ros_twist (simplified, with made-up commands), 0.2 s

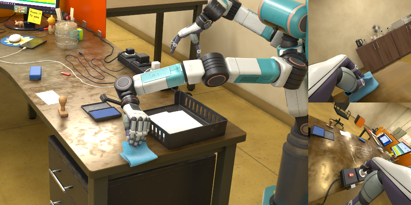R 547 80 171, 0 0 -100, 100 0 0, 93, tips 15 -10 122, 21 103 119, 4 105 123, -13 105 119, -28 101 98. L 586 687 43, -13 50 -85, 64 -62 -46, 0, tips 16 -40 123, 21 -54 121, 4 -50 124, -12 -47 119, -28 -50 106. Camera 164 2120 858, 22 -89 -41, -96 -26 5

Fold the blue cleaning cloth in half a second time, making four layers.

right_twist: {linear: {x: -0.002, y: 0.001, z: 0.001}, angular: {x: 0.00, y: 0.00, z: 0.00}}
right_gripper: {position: 0.093}
right_thumb: {thumb_x: 0.000, thumb_y: 0.000, thumb_z: 0.000}
right_index: {index_x: 0.000, index_y: 0.000, index_z: 0.000}
right_middle: {middle_x: 0.000, middle_y: 0.000, middle_z: 0.000}
right_ring: {ring_x: 0.000, ring_y: 0.000, ring_z: 0.000}
right_little: {little_x: 0.000, little_y: 0.000, little_z: 0.000}
left_twist: {linear: {x: 0.013, y: -0.009, z: -0.041}, angular: {x: 0.07, y: -0.17, z: 0.12}}
left_gripper: {position: 0.001}
left_thumb: {thumb_x: 0.000, thumb_y: 0.000, thumb_z: 0.000}
left_index: {index_x: 0.000, index_y: 0.000, index_z: 0.000}
left_middle: {middle_x: 0.000, middle_y: 0.000, middle_z: 0.000}
left_ring: {ring_x: 0.000, ring_y: 0.000, ring_z: 0.000}
left_little: {little_x: 0.000, little_y: 0.000, little_z: 0.000}
